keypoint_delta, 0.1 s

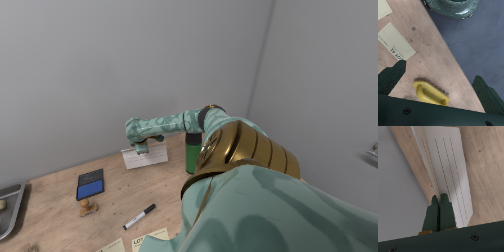R -215 556 596, -10 87 48, 21 49 -85, 2. L -299 475 37, 0 100 0, -31 0 -95, 110. Camera 686, 0 58 81, 100 0 0

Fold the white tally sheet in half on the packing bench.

R501500496493479525491479535 L500500500500500500500500500
